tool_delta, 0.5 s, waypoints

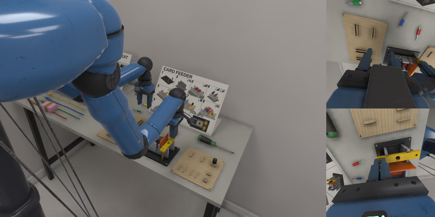R 91 752 868, 0 100 0, -50 0 -86, 8. L -62 683 1027, 0 100 0, 86 0 -51, 50. Base. Camera 855, 3 57 82, 100 -5 0

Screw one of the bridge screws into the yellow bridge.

R500500503500500500492 L500500500500500500500 B500500500
